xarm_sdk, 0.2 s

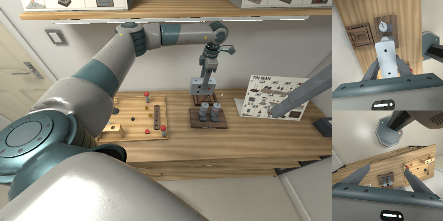R 410 -107 1360, -4 19 -98, -26 95 19, 128. L 700 221 1110, -1 0 -100, -82 -57 1, 55. Base. Head 36 51. Camera 119 45 1583, 50 37 -78, 59 -81 0
right.set_servo_cartesian([409.9, -107.4, 1360.1, 168.8, 0.9, -164.8])
right.set_gripper_position(850)
left.set_servo_cartesian([700.2, 221.3, 1109.9, 179.5, 0.4, -55.0])
left.set_gripper_position(367)
base.move(0.0, 0.0, 0.0)
head.move(36.3, 50.9)

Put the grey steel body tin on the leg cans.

right.set_servo_cartesian([409.8, -107.8, 1360.1, 168.8, 0.9, -164.8])
left.set_servo_cartesian([735.9, 186.3, 1109.1, 180.1, -0.1, -55.4])
left.set_gripper_position(304)
